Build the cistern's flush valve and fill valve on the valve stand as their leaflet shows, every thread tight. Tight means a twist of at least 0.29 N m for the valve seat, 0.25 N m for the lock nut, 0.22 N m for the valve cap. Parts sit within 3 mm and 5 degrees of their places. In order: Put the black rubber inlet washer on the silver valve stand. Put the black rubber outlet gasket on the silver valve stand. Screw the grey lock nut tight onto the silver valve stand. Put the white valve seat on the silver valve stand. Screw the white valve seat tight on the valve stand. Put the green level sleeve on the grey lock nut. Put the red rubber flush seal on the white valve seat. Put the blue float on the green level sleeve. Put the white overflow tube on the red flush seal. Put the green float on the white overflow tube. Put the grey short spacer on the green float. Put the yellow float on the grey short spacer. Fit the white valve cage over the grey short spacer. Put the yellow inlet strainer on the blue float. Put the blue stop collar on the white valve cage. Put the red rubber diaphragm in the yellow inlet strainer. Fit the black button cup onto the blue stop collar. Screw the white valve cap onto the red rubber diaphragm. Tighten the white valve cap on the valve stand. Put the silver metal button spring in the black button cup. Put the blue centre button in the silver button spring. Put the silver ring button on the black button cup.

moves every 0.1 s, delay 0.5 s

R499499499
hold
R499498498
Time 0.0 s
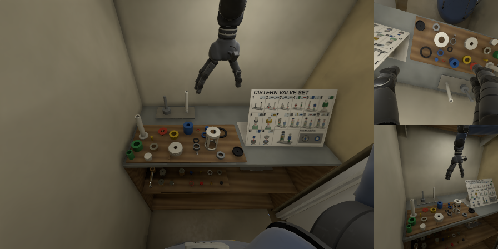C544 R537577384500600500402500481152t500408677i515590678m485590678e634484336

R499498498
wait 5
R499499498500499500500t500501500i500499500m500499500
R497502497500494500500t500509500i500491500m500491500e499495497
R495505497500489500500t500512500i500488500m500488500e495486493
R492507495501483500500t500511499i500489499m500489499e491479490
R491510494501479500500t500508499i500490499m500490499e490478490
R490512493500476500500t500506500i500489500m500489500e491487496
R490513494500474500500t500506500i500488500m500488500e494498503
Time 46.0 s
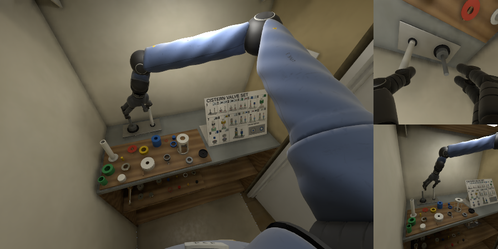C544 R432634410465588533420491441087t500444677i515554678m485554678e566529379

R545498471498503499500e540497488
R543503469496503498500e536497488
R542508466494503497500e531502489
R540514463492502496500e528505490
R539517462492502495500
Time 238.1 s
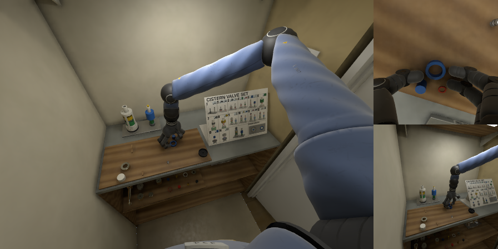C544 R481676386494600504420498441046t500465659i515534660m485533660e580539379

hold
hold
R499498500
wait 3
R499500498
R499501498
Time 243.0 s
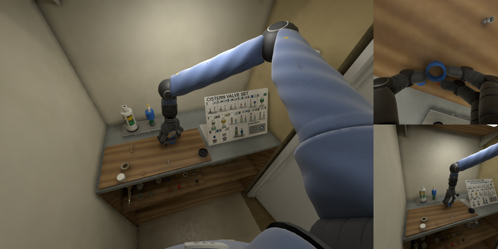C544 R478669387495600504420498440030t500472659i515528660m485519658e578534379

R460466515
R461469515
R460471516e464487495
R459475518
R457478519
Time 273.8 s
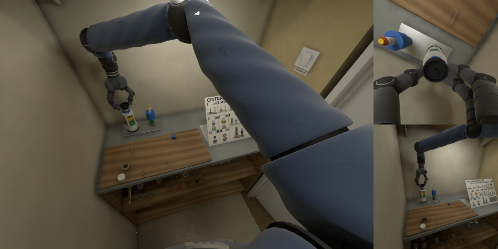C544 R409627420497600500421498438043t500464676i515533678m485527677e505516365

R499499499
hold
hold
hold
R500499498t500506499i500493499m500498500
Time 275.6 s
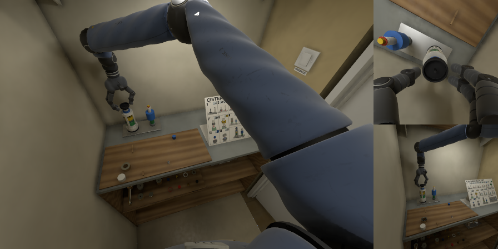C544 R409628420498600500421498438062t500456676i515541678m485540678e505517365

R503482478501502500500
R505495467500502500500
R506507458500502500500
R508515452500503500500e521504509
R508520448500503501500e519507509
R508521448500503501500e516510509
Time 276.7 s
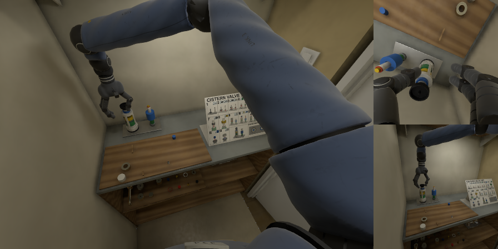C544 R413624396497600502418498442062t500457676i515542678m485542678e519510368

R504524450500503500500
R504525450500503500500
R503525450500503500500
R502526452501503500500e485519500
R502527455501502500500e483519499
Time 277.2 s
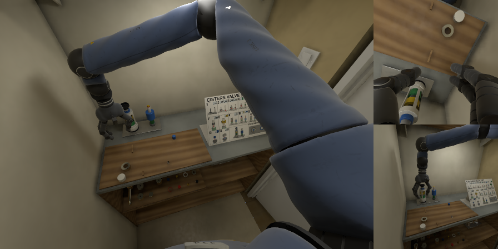C544 R417636369496600503415498447062t500457676i515542678m485542678e523516372

R502528463500502500500e485520499
R501530472
R500528482500501500500
R500521491
R500513497
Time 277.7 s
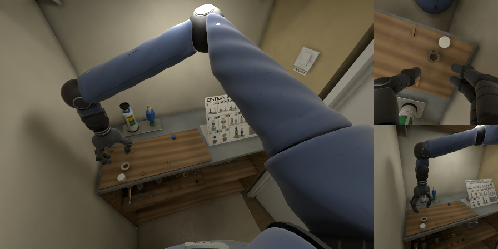C544 R418650343496600505412499452062t500457676i515542678m485542678e517526373

R500505499
hold
hold
R500506499500501501500t500503500i500496500m500497500
R500514500t500505500i500495500m500495500
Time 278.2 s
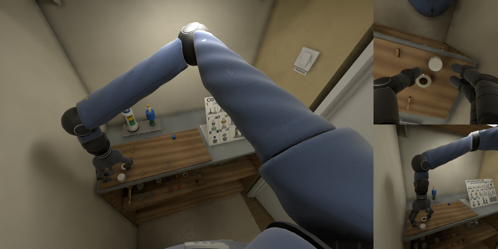C544 R419665331496600505411499454062t500457676i515542678m485542678e510536372

R500516501t500505500i500495500m500495500
R500513500t500505500i500495500m500495500
R500507498t500502500i500497500m500498500
R499502498t500506499i500494499m500495499
R499499499t500502500i500498500m500498500
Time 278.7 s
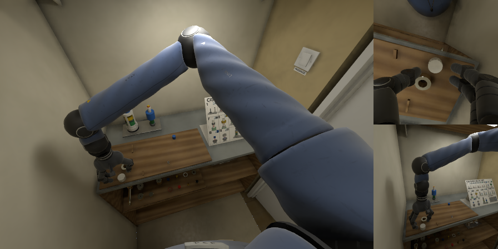C544 R419667331495600505411498454061t500457677i515541678m485541678e510538373

Ri500501500m500499500
Rt500503500i500496500m500497500
Rt500512500i500488500m500488500
hold
Rt500506500i500495500m500490500
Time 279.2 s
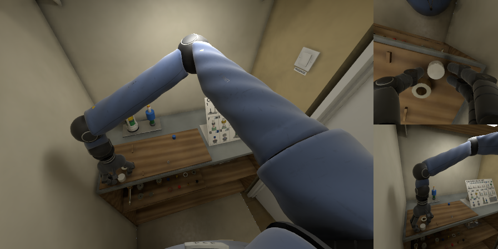C544 R419673331495600505411498454048t500464676i515534678m485535678e509543373

Rt500499500i500500499
Rt500503499i500496499m500500499
Rt500508498i500493498m500499499
Rt500511496i500490497m500496498
Rt500511496i500490497
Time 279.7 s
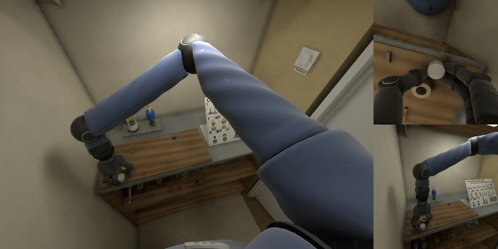C544 R419673331495600505411498454029t500473677i515526679m485524678e510543373

Rt500509497i500489497
R500497499i500488497
R500487500500498500500e503490500
R500476502500497500500e506480500
R501468508500496500500
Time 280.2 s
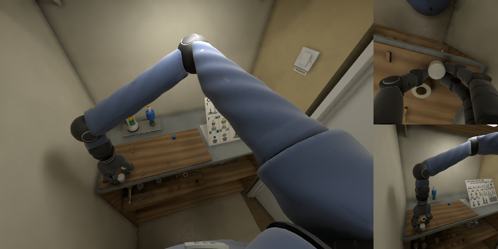C544 R419673331495600505411498454024t500476676i515526678m485519676e510543373

R503465515500495499500
R506467527499494499500
R509471537499493500500
R512476544500493500500e530481505
R513478548501494500500e529482504
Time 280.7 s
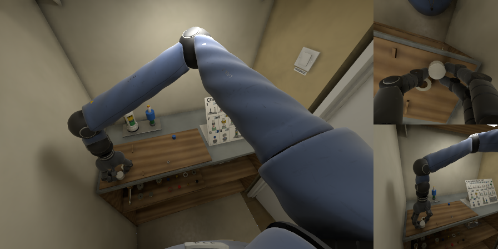C544 R420667332495600505412498452024t500476676i515527679m485518676e511538373

R513479549500494499500e527484503
R513479548500493499500e528486503
R512478548501493500500e524486501
R511478550501494500500e521486500
R510479551501494500500e516487499
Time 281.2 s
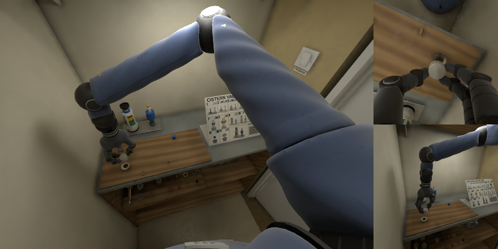C544 R424652350494600504419498442024t500476676i515527679m485518676e523526374

R510481552501493500500e513489499
R511481551501493500500
R511481551500494500500
R510481551500494500500
R508482552501493500500e498492497
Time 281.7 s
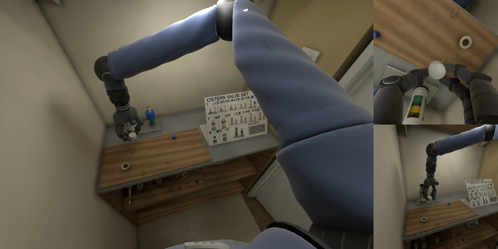C544 R431641377494600503426498432024t500476676i515527679m485518676e537517375

R507483550501493500500
R507484546501494499500
R507488540501495500500
R506493532501496500500
R505496522501497500500
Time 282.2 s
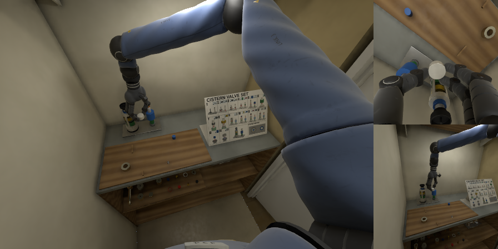C544 R437631405493600502435497424024t500476676i515527679m485518676e543512374

R502498511501498500500
hold
hold
R499498498501500499500
hold
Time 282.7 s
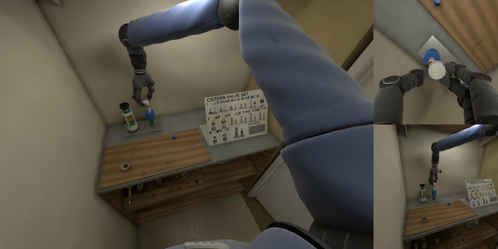C544 R441626427493600501444497418024t500476676i515527679m485518676e540510373

R499499499
R500502500497500498500
R500504501493500497500
R498504500494500497500
R500504499
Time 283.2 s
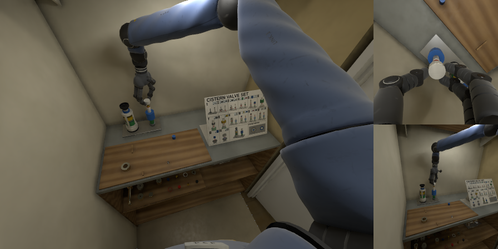C544 R441625429494600502445498417024t500476676i515527679m485518676e539510373

R500504497
R501503498
R499503498
R498504499
R498504499e494504500
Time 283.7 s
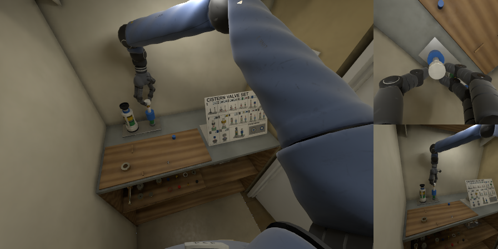C544 R442627430497600495445494417024t500476676i515527679m485518676e533512372

R499504499
R499503498t500507498i500487496m500497499
R500504498
R500504499
R499504499
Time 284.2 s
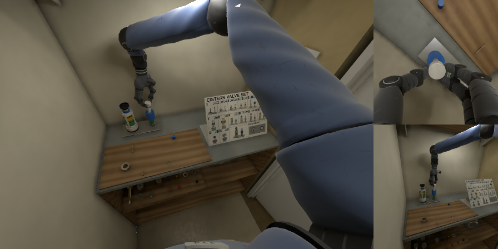C544 R442630429497600495445494417024t500476676i515527679m485518676e533513373

R499498499
hold
hold
hold
hold
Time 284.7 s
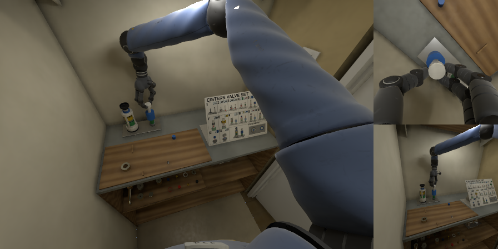C544 R442633429497600495445494417023t500476676i515526679m485517676e532514373

hold
hold
R499496499
R499495499499500500500
R499494499
R500498498
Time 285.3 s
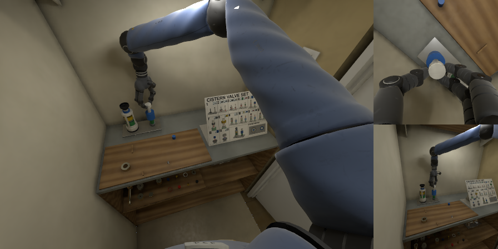C544 R442633429497600495445494417023t500476676i515526679m485517676e532514373

R500501498
R500504499
R499504499
R499504498
R500497499
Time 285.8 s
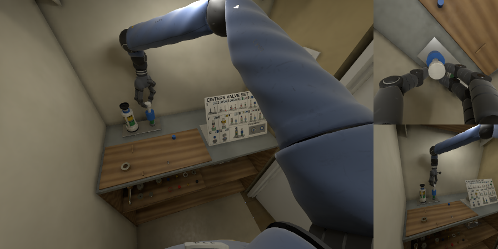C544 R441631429497600494445493417023t500476676i515526678m485517676e532514373

hold
hold
hold
hold
hold
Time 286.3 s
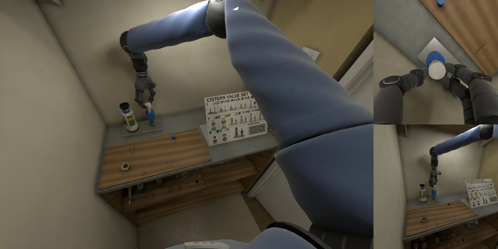C544 R442633429497600494445494417023t500476676i515527679m485517676e532515374

R500497495503495498500t500504499i500491497m500499499
R500497490505491497500t500501500i500498500m500499500
R498497488504493497500t500499500i500501500m500501500
R498498487t500500499i500504500m500503500
R503500485t500500499i500506500m500505500
R508500483500500500500t500501499i500506500m500508501
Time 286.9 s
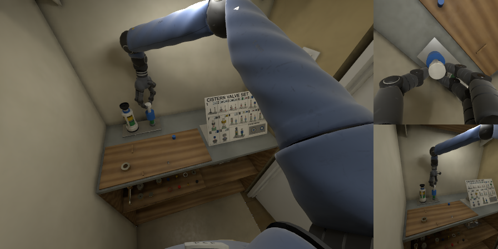C544 R442633429497600494445494417023t500476676i515526679m485517676e532515373

R507500479t500498499i500507500m500513502
R501500478i500504500m500511502
R495500479t500498498m500508501
R490499481
R485499484t500501499
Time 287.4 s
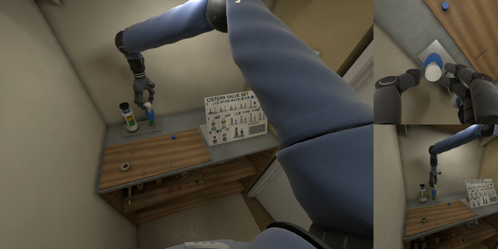C544 R442632425501600500452500412036t500466678i515529678m485520676e533511372

R482499489m500501500
R479499495e480503497
R480499501t500499501e478504497
R482500507t500498501e478506497
R485500512
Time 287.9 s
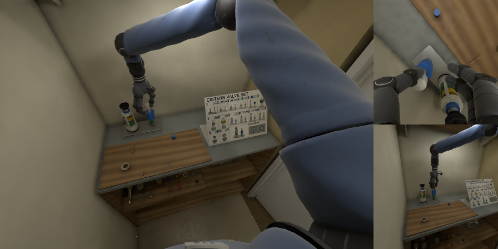C544 R443632416501600500452500412049t500463676i515535679m485533678e537510373

R490499515t500497501
R496499516t500497501
R503499516
R508499516t500497501
R513499513
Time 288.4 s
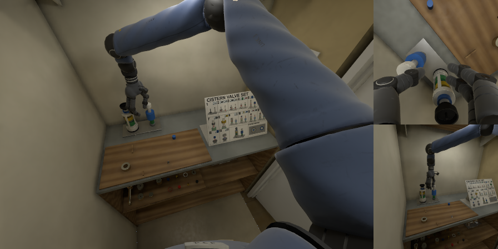C544 R434632415501600499452500412046t500466676i515535679m485534678e529511371

R517500508t500499501
R518499501
R519498496t500501500
R517498491t500503499
R513499486
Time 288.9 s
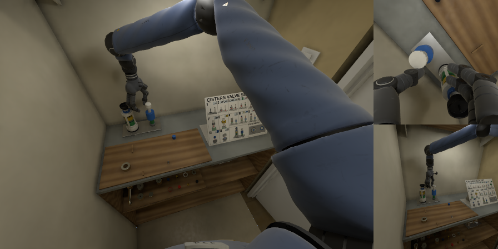C544 R433632424501600499452500412049t500463677i515535679m485534678e524512371

R507499482t500503499e511497501
R502498480
R496498480t500504499
R490498481
R485498484t500505499
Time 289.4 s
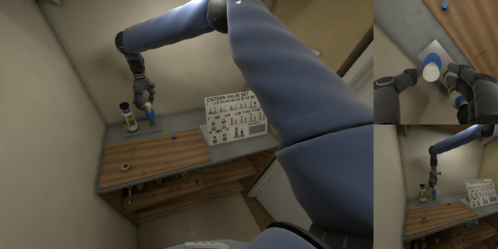C544 R442632425501600500452500412050t500461677i515535679m485534678e534511372

R481498488t500505499
R479499495
R479499502
R482499508
R486499512t500497501
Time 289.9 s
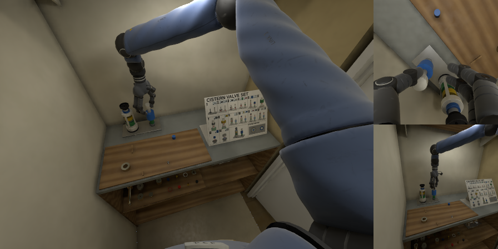C544 R443632416501600500451500413050t500461677i515535679m485534678e537509373

R491499515t500496501
R495500517t500495501
R502500518t500494501e492505499
R508500517t500493502e497503500
R514499514t500492502
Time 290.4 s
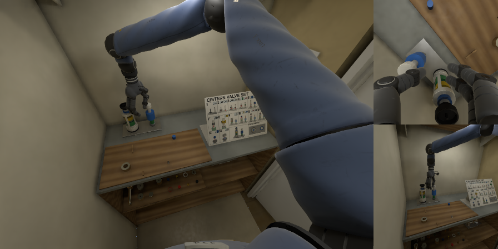C544 R434632415501600499452500412043t500469675i515535679m485534678e529511372

R518499510t500492501
R520500503t500494501
R519499496
R516498490t500501500
R513498485t500504499
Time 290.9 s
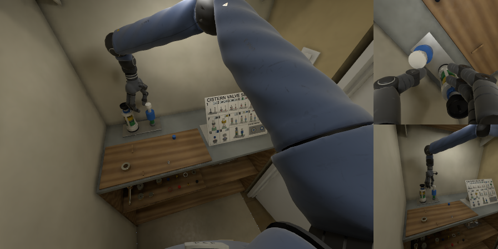C544 R433632424501600499452500412044t500467676i515535679m485534678e524512371

R508498482
R503498480t500505499
R497499480t500506499
R491499480t500507499
R485499484t500507499e488501498
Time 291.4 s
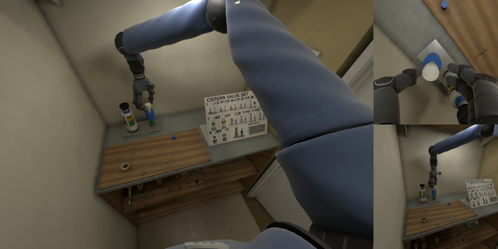C544 R442633425501600500452500412052t500459678i515535679m485534678e533511372

R480499489e483502497
R478499496t500504499e480505498
R479499502e479507498
R482500507t500499500e479508498
R486500511t500497501e481508498
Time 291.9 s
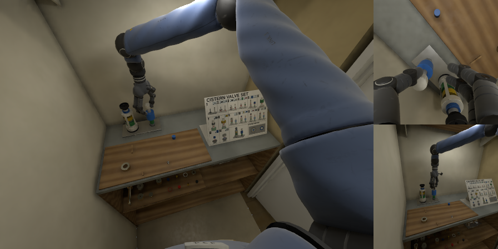C544 R443633416501600500451500413050t500461677i515535679m485534678e538510373

R491498515t500496501e484507498
R497498517t500495501e488507499
R503500517t500494501e493506500
R509500516t500493501
R515500513t500492501
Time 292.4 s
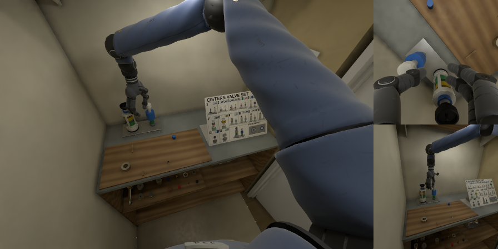C544 R434633415501600499452500412043t500469675i515535679m485534678e529511372

R519499509t500492501
R522499502t500494501
R521499496
R518499490t500501500
R513499486t500503500
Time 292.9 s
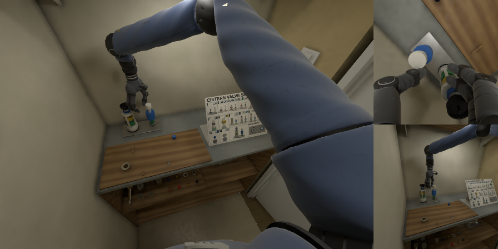C544 R433633423501600499452500412044t500467676i515535679m485534678e524513371

R507500483t500504500
R501500481
R495499480t500503499
R490499481t500505499
R485499484t500506499e488501498
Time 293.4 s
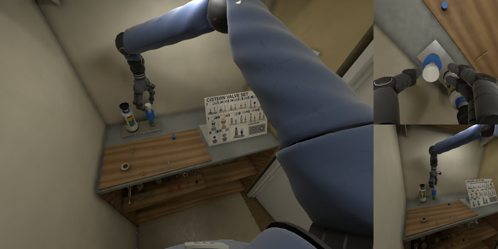C544 R442633424501600500452500412052t500459677i515535679m485534678e533511373

R480499488t500506499
R478499495t500505499
R478499502t500502500
R481499508t500499500
R486499512
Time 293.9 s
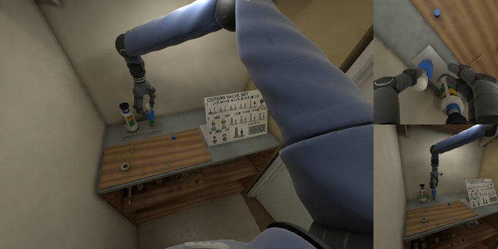C544 R443633416501600500451500413051t500460677i515535679m485534678e537510373

R491499515t500497501
R497499517t500496501
R503499517t500495501
R507499516t500494501
R507499511t500493501
